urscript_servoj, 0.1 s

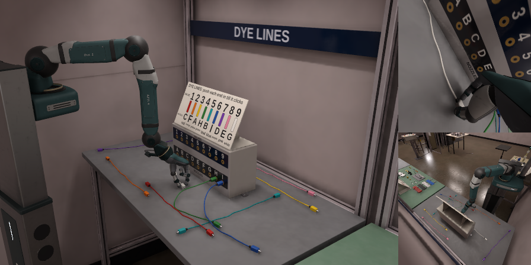R joints 43 77 102 -39 -34, 420 -345 16, -14 -33 -93, 96 -28 -4, 10, tips 15 29 124, 16 64 125, 7 45 62. Torso joints 903. Base. Camera -563 -1334 737, 70 63 -34, 67 -74 -1
servoj([0.7513, 1.3492, 1.7866, -0.6829, -0.5961])
rq_move(227)
set_thumb([0.015, 0.029, 0.124])
set_index([0.016, 0.064, 0.125])
set_middle([0.007, 0.045, 0.062])
set_torso([0.903])
set_base([0.000, 0.000, 0.0000])

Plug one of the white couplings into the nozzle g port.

servoj([0.7516, 1.3349, 1.7994, -0.6812, -0.5964])
rq_move(226)
set_index([0.015, 0.065, 0.125])
set_base([0.000, 0.000, 0.0003])
